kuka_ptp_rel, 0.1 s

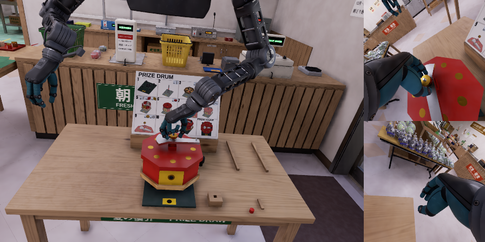R joints -24 50 -8 129 7 -69 62, 387 -341 1142, 0 0 -100, 92 -38 0, 22, tips 15 29 124, 24 66 126, 7 65 125, -10 41 66. L joints -9 34 -37 110 44 -52 -42, 294 87 1015, -1 1 -100, -27 96 1, 36, tips 15 -21 125, 24 -73 126, 7 -73 125, -10 -40 66. Torso joints 698. Base. Camera 1110 123 1516, -88 -1 -47, -7 99 10

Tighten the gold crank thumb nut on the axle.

R: PTP_REL {A1 0.01, A2 0.00, A3 -0.01, A4 -0.07, A5 -0.01, A6 0.06, A7 -0.01}
L: PTP_REL {A1 -5.81, A2 -6.50, A3 4.04, A4 1.35, A5 -11.64, A6 0.74, A7 9.17}
L: GRIP(29.2)
L: SET_thumb({thumb_x 0.1, thumb_y -4.9, thumb_z 0.0})
L: SET_index({index_x 0.0, index_y 7.6, index_z 0.0})
L: SET_middle({middle_x -1.0, middle_y 5.0, middle_z 0.0})
